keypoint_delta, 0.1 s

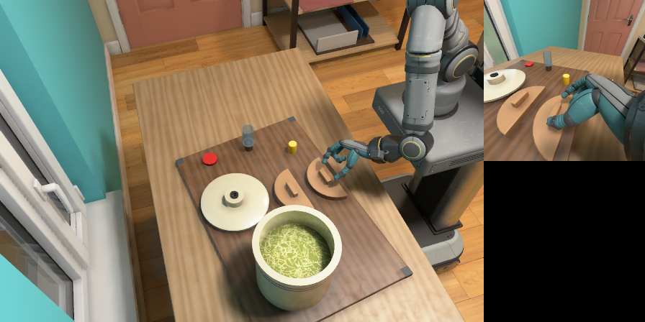R 189 870 661, -63 72 -29, -41 1 91, 30, tips 13 8 105, 13 65 105, 5 37 61. Base. Camera 1742, -4 78 62, 100 5 0

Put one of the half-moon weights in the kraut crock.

R500500500504500491496500509t500495500i500511500m500500501
